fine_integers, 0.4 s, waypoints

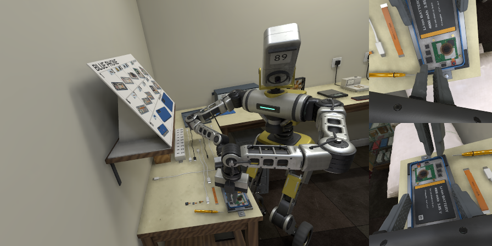R 447 32 33, 50 66 -57, 80 -60 0, 68. L 521 91 51, -2 -8 -100, -45 89 -6, 11. Base. Camera 899 425 612, -51 -75 -41, -77 62 -17
44679,3182,3309,-22048,-10976,-11615,6826,52057,9062,5121,7188,-30150,1076,1108,0,0,0

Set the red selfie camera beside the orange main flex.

44698,3131,2876,-22137,-10999,-11514,6826,49988,10762,5006,10499,-28033,1736,1108,-7,1,-1
